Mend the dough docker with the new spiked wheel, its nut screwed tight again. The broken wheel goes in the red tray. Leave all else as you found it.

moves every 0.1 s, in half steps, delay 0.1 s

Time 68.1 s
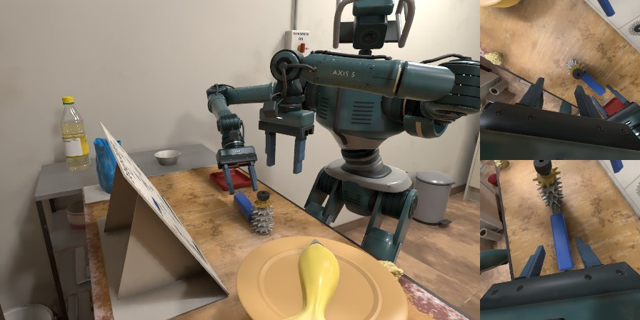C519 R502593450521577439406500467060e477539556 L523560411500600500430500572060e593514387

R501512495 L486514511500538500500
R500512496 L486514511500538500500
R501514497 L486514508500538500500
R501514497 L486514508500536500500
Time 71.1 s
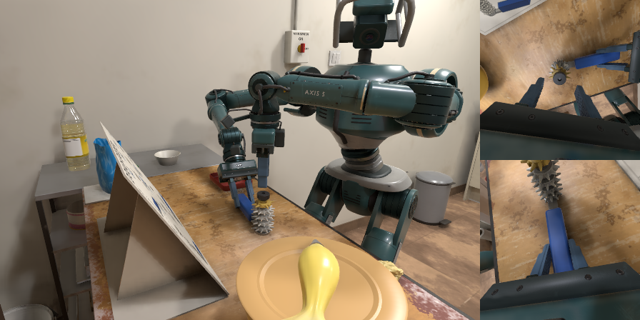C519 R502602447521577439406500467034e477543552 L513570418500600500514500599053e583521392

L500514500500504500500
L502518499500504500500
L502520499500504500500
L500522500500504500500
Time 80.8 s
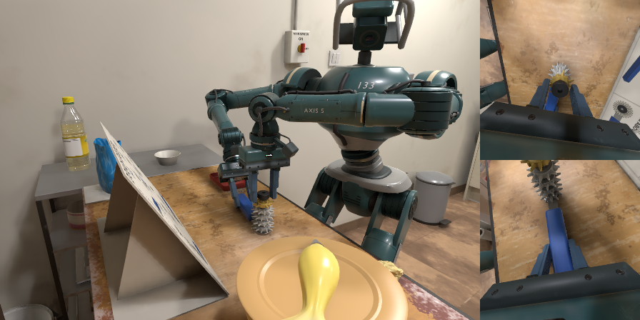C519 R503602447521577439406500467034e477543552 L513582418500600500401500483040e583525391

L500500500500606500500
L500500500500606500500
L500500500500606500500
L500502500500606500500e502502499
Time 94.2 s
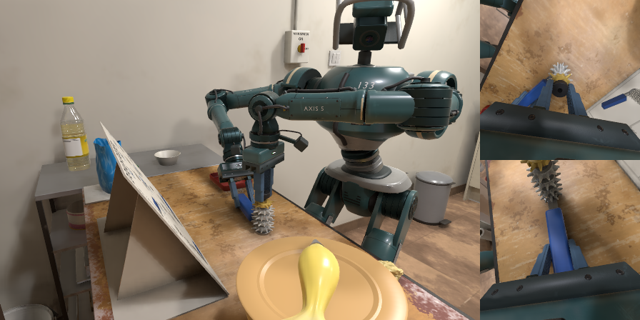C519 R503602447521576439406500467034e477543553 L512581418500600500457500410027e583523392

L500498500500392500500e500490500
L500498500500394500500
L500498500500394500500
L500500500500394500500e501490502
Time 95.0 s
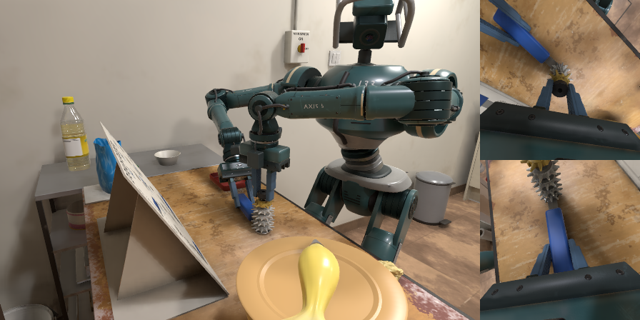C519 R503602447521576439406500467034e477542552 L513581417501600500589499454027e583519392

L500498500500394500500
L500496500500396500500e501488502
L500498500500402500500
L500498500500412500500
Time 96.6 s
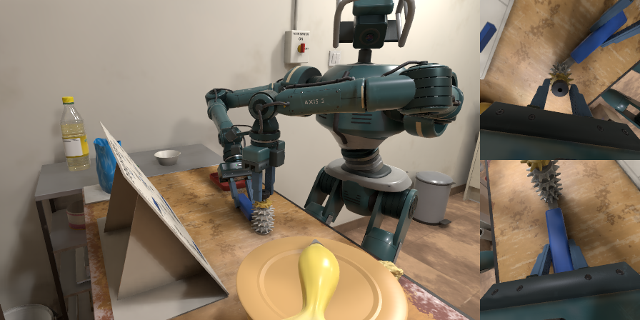C519 R503602447521577439406500467034e477542552 L513580418500600500562500578040e583515393

hold
L500500500500506500500
L502500499500514500500
L502500499500526500500
L500502500500538500500
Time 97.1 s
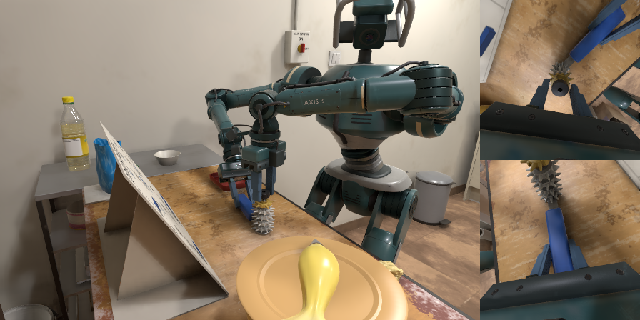C519 R503602447521577439406500467034e477542552 L513580417500600500570500572040e583516393

L500502500500552500500
L500500500500564500500
L500500500500580500500e500504500
L500500500500592500500
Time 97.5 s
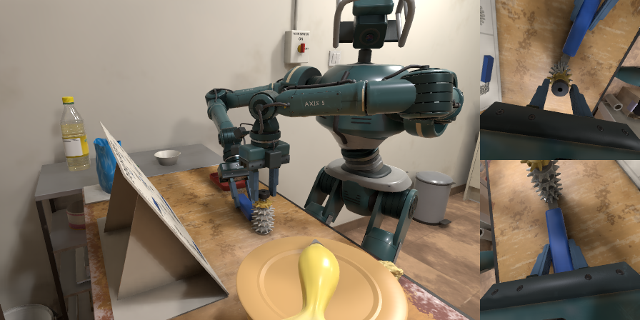C519 R503602447521577439406500467034e477542552 L513580417500600500594500534040e583517392

L500500500500600500500
L500500500502604499500e499508498
L500500500500606500500
L498500501500606500500
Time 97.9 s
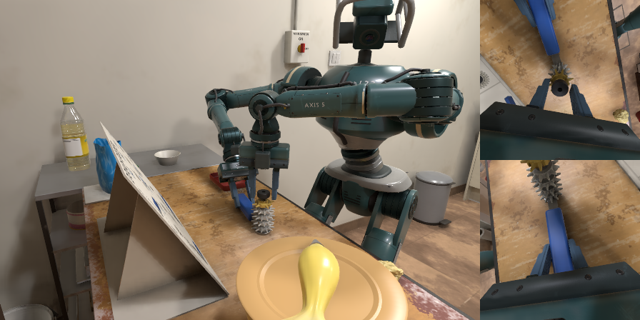C519 R503602447521577439406500467034e477542552 L513580417500600500593500462040e583519392

L500500500500608500500
L500500500500608500500e498504501
L501500502500606500500
L501500502500606500500
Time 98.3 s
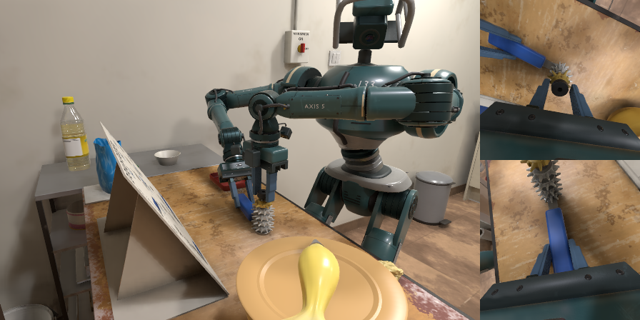C519 R503602447521577439406500467034e477542552 L512581418500600500541500409040e583521392

L500500500500606500500
L500502500498606501500e500502500
L500500500500606500500
L500498500500606500500
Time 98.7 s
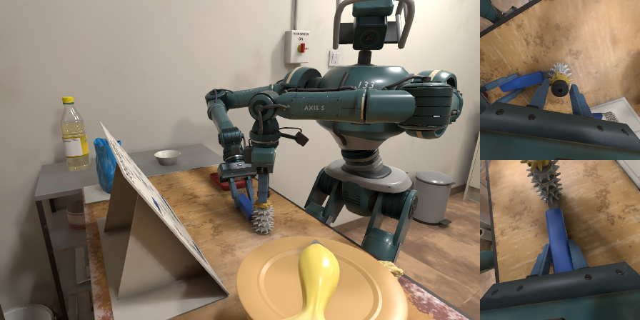C519 R503602447521577439406500467034e477542552 L513580418500600500466500406040e583522392

L500500500500606500500
L500502500500606500500e500502500
L500500500500606500500
L500500500498606501500
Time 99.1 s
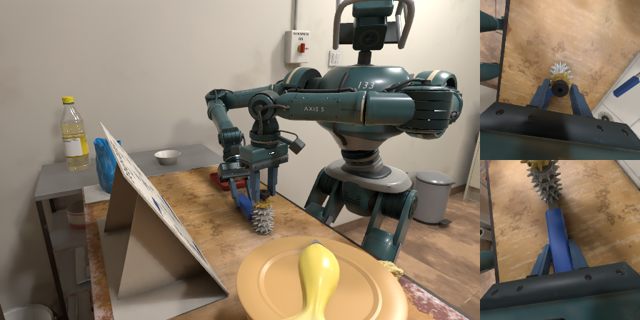C519 R503602447521577439406500467034e477542552 L513581418500600500410500456040e583523392

L500500500498606501500
L500502500500606500500e500502500
L500502500500608500500
L500500500500608500500
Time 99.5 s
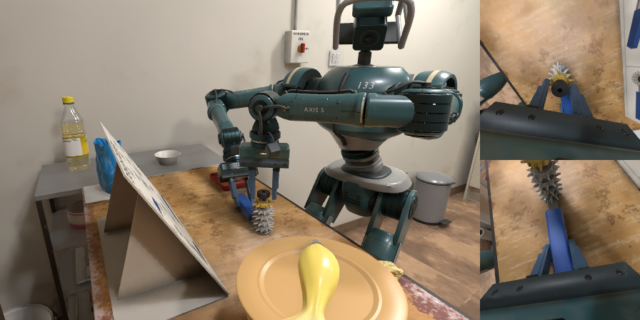C519 R503602447521577439406500467034e477542552 L513581418500600500402500520040e583525391

L500500500500608500500e500500500
L500500500500606500500
L500498500500602500500
L500500500500598500500
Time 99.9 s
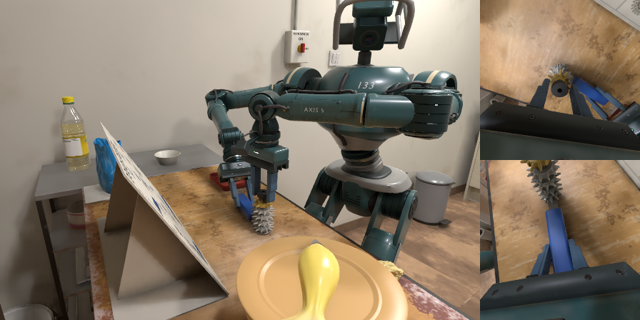C519 R503602447521577439406500467034e477542552 L513581418500600500444500583040e583525391

L500500500500588500500
L500502500500574500500e500498500
L500502500500558500500
L500500500500546500500
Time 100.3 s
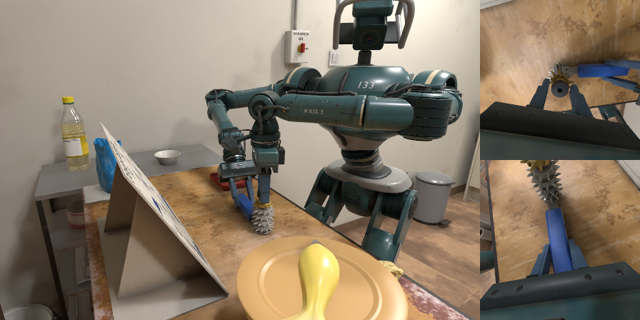C519 R503602447521577439406500467034e477542552 L513581418500600500504500600040e583526391

L500500500500532500500
L500500500500520500500
L500500500500510500500
hold
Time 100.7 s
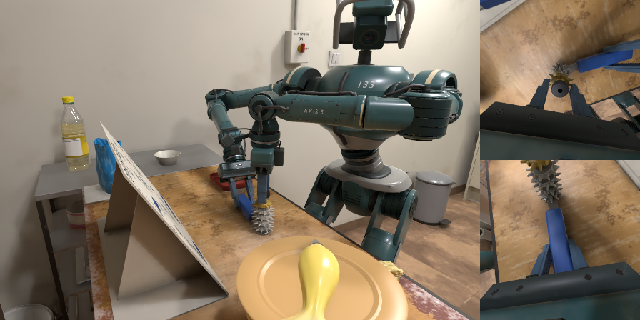C519 R503602447521577439406500467034e477542552 L513581418500600500521500598040e583526391

hold
L500500500500500500460
hold
hold
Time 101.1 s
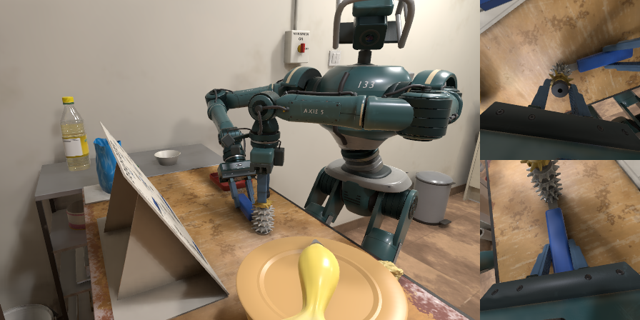C519 R503602447521577439406500467034e477542552 L513581418500600500522500598030e583526391

hold
L500500500500498500500
L500500500500494500500
L500498500500486500500
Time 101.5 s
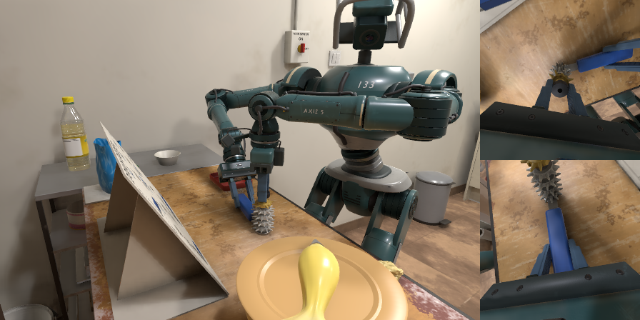C519 R503602447521577439406500467034e477542552 L513581418500600500520500598029e583526391

L500498500500474500500
L500498500500462500500
L501500502500448500500
L501500502500434500500e500492500
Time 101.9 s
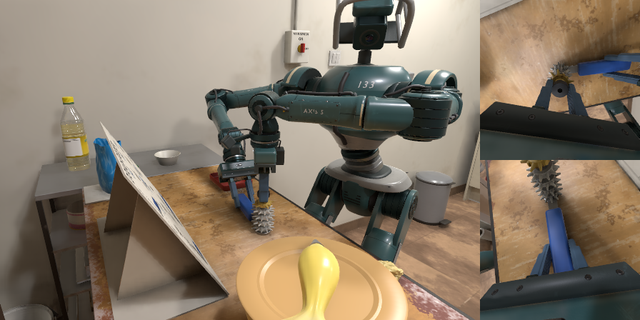C519 R503602447521577439406500467034e477542552 L513581418500600500500500600029e583526391

L500498500500420500500
L500500500500410500500
L500500500500400500500
L500498500500394500500e503492501
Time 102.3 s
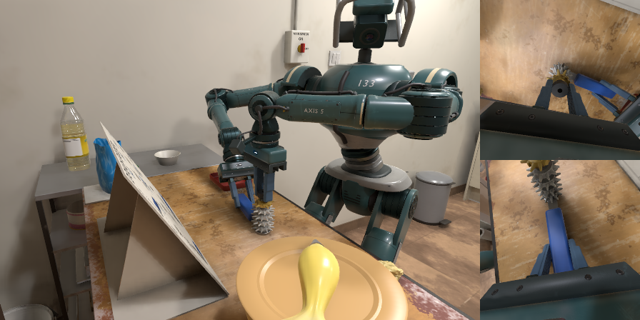C519 R503602447521577439406500467034e477542552 L513581418500600500436500577029e583526391

L500498500500394500500
L500498500500394500500
L500498500500394500500
L500500500500392500500e500492500
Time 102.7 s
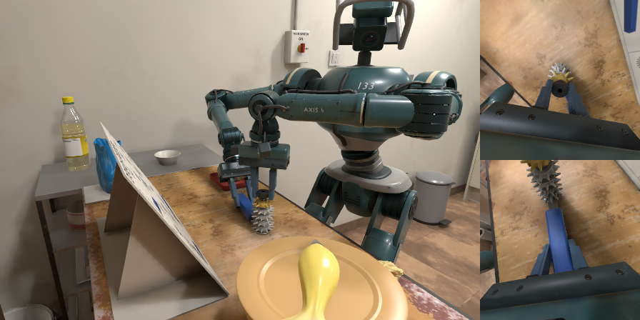C519 R502602447521576439406500467034e477543553 L513581418500600500401500512029e583525391

L500498500500392500500
L500498500500392500500
L500500500500394500500e501492502
L500498500500394500500
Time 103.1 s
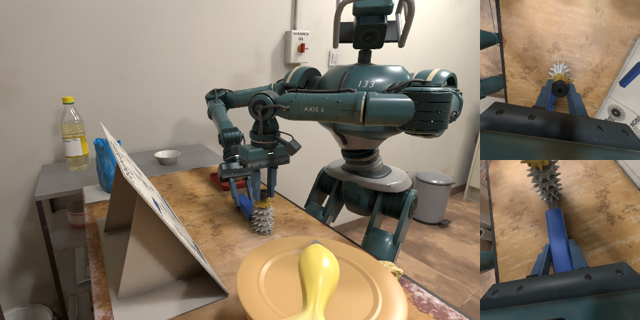C519 R503602447521576439406500467034e477542552 L513581418500600500421500439029e583523392

L500496500500394500500
L500496500500392500500
L500498500500394500500e498490501
L501498502500394500500
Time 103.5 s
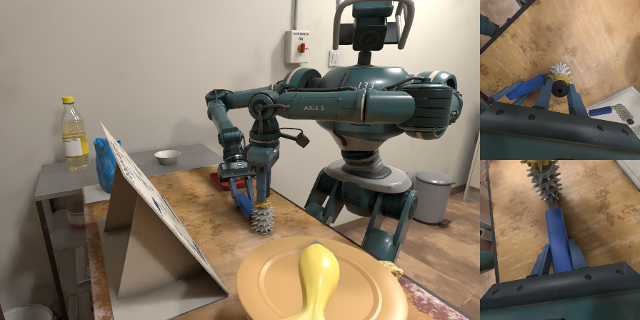C519 R503602447521576439406500467034e477542553 L512580418500600500485500401029e583522392

L500498500500394500500
L500500500500392500500e499492503
L498498501500392500500
L499496503500392500500
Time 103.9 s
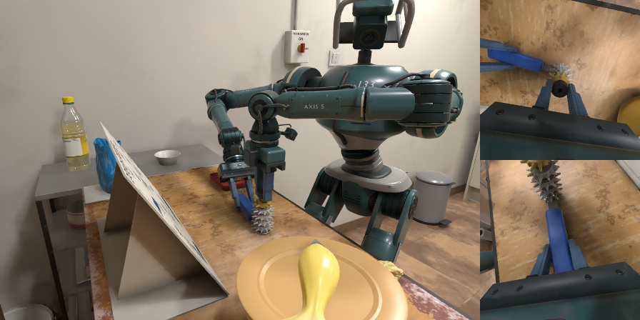C519 R503602447521576439406500467034e477542553 L512581418500600500558500418029e583520392

L501498502500396500500e501490502
L500498500500394500500
L500498500501392502500
L500496500501394502500e500488500
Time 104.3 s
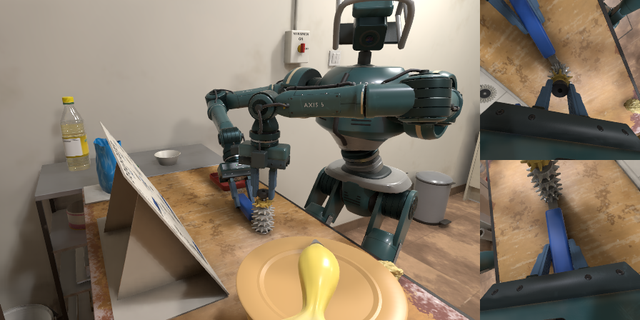C519 R502602447521576439406500467034e477543553 L513580418500600500598500480029e583519392

L500498500500396500500
L500496500500400500500
L500500500500412500500e501490502
L499498498501424502500
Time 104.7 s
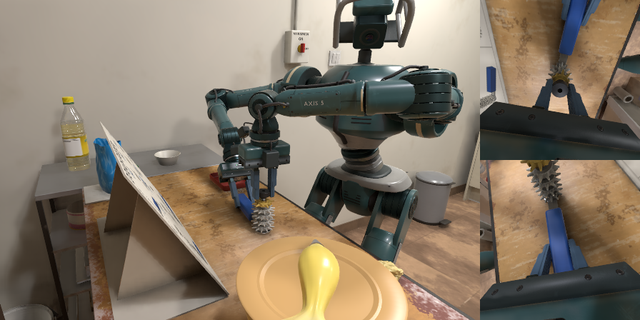C519 R503602447521576439406500467034e477542553 L513580418500600500588500548029e583517393

L500496500501440502500
L502496499500452500500
L500496500500468500500
L500498500500480500500
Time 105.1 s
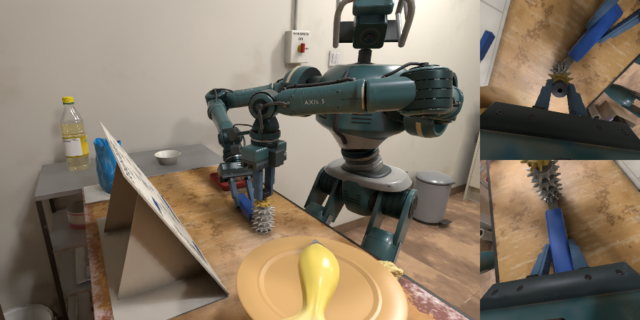C519 R503601447521576439406500467034e477542553 L513580418500600500566500576029e583516393

L500498500500490500500
hold
hold
L502498499500500500514
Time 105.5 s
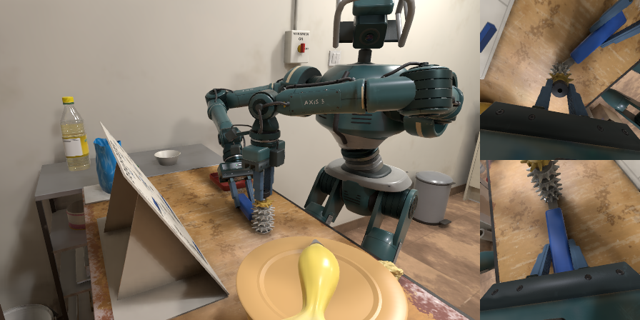C519 R503602447521576439406500467034e477542553 L513580418500600500562500578029e583516393

L502498499500500500511
hold
hold
hold
L500500500500506500500
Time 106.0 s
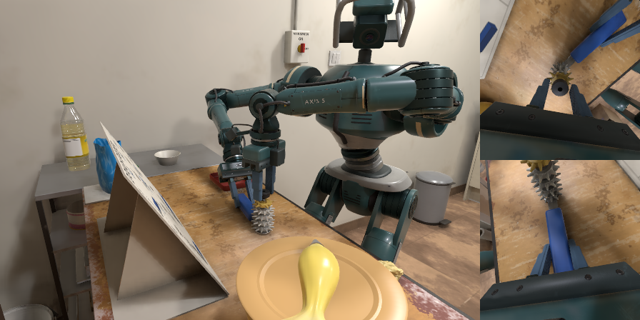C519 R503602447521576439406500467034e477542552 L513580418500600500562500578040e583516393

L498500501500514500500
L500500500500526500500
L500502500500538500500e501500502
L500502500500552500500
